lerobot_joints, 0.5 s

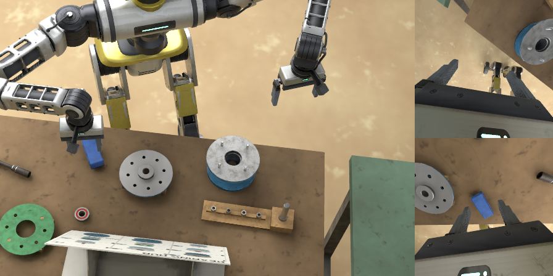R joints 81 66 -69 125 -85 103 -111, 348 -256 905, 0 1 -100, -18 -98 0, 62. L joints -22 126 30 106 122 -85 31, 388 327 1000, 0 0 -100, 0 -100 0, 110. Torso joints 307. Base. Camera 1323 -287 2466, -50 20 -84, 28 96 6
{"right_j1.pos": 81.2, "right_j2.pos": 66.0, "right_j3.pos": -68.9, "right_j4.pos": 124.8, "right_j5.pos": -85.1, "right_j6.pos": 102.6, "right_j7.pos": -111.1, "right_grip.pos": 56, "left_j1.pos": -21.9, "left_j2.pos": 125.5, "left_j3.pos": 30.4, "left_j4.pos": 106.0, "left_j5.pos": 122.5, "left_j6.pos": -84.8, "left_j7.pos": 30.6, "left_grip.pos": 100, "t1.pos": 307.5, "forward.pos": 0.0, "left.pos": 0.0, "turn_left.pos": 0.0}

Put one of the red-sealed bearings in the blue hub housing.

{"right_j1.pos": 81.3, "right_j2.pos": 66.3, "right_j3.pos": -68.7, "right_j4.pos": 125.3, "right_j5.pos": -84.9, "right_j6.pos": 102.6, "right_j7.pos": -110.8, "right_grip.pos": 56, "left_j1.pos": -21.2, "left_j2.pos": 125.1, "left_j3.pos": 30.3, "left_j4.pos": 106.6, "left_j5.pos": 122.3, "left_j6.pos": -85.0, "left_j7.pos": 30.9, "left_grip.pos": 100, "t1.pos": 307.5, "forward.pos": 76.4, "left.pos": 0.0, "turn_left.pos": 0.1}
